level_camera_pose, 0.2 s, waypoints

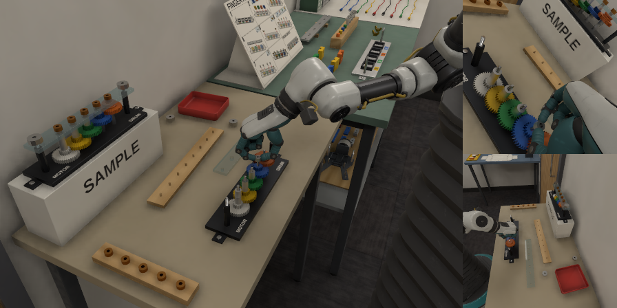R 60 542 713, 0 100 0, -100 0 2, 2, tips 18 34 106, 18 57 108, 7 44 64, -10 42 57, -22 42 52. Base. Camera 608, 0 59 81, 100 0 0
R515635428500600500400500502002t500500500i500500500m500500500r500500500l500500500 B500500500

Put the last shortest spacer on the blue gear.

R515637428500600500400500502000t500502499i501495497
